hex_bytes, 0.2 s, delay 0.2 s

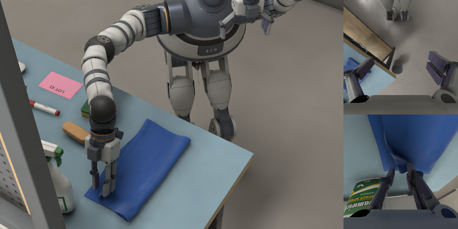R -193 1304 860, -6 92 -39, 87 -14 -47, 30. L 213 1140 1289, 0 100 0, 98 0 22, 120. Camera 2233, 0 76 65, 100 0 0

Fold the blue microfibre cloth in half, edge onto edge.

8BB84763D83C8B98026A0800800800800800800000
